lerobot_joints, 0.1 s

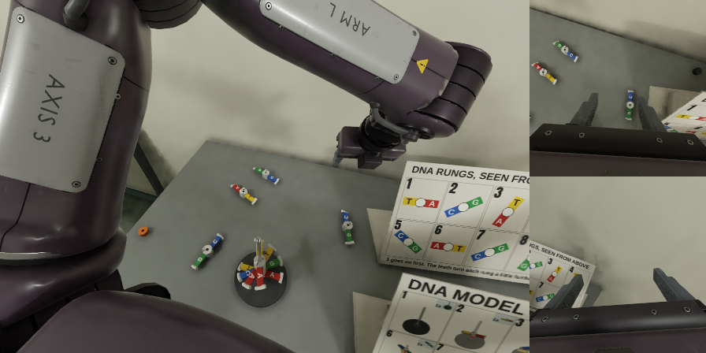R joints 36 108 -43 66 3 58 -104, 509 -668 457, 91 36 -20, 41 -80 43, 110. L joints 140 -2 -127 95 -60 22 21, 544 10 279, 43 16 -89, 35 -94 0, 60. Torso joints 690. Base. Head 26 47. Camera 126 31 620, 61 30 -73, 44 -90 0
{"right_j1.pos": 35.8, "right_j2.pos": 108.4, "right_j3.pos": -42.8, "right_j4.pos": 65.8, "right_j5.pos": 3.0, "right_j6.pos": 58.1, "right_j7.pos": -104.5, "right_grip.pos": 100, "left_j1.pos": 140.3, "left_j2.pos": -1.8, "left_j3.pos": -126.8, "left_j4.pos": 94.6, "left_j5.pos": -60.4, "left_j6.pos": 22.3, "left_j7.pos": 20.5, "left_grip.pos": 54, "t1.pos": 689.6, "forward.pos": 0.0, "left.pos": 0.0, "turn_left.pos": 0.0, "pan.pos": 26.1, "tilt.pos": 47.0}

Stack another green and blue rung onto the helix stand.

{"right_j1.pos": 35.3, "right_j2.pos": 108.2, "right_j3.pos": -42.4, "right_j4.pos": 65.5, "right_j5.pos": 2.9, "right_j6.pos": 58.2, "right_j7.pos": -104.6, "right_grip.pos": 100, "left_j1.pos": 139.4, "left_j2.pos": -2.5, "left_j3.pos": -127.0, "left_j4.pos": 94.1, "left_j5.pos": -60.2, "left_j6.pos": 21.7, "left_j7.pos": 20.9, "left_grip.pos": 54, "t1.pos": 689.5, "forward.pos": -0.1, "left.pos": 0.1, "turn_left.pos": 0.0, "pan.pos": 26.0, "tilt.pos": 47.0}
